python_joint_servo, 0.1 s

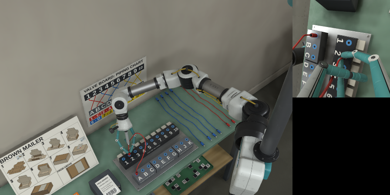R joints 82 36 -99 65 -67 78 -103, 575 -120 89, -23 32 -92, 55 -74 -39, 33, tips 0 53 154, 7 2 198, -8 3 198. Torso joints 403. Base. Camera 152 752 1565, 23 -63 -74, -95 -32 -2
arm.servo_j([1.426, 0.631, -1.731, 1.127, -1.173, 1.357, -1.804])
arm.gripper.move(0.033)
arm.move_thumb(0.000, 0.053, 0.154)
arm.move_index(0.007, 0.002, 0.198)
arm.move_middle(-0.008, 0.003, 0.198)
torso.move(0.403)
base.move(0.000, 0.000, 0.000)

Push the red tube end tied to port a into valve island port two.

arm.servo_j([1.416, 0.626, -1.733, 1.120, -1.176, 1.350, -1.809])
arm.gripper.move(0.037)
arm.move_thumb(0.000, 0.053, 0.155)
arm.move_index(0.010, 0.008, 0.202)
arm.move_middle(-0.007, 0.007, 0.202)
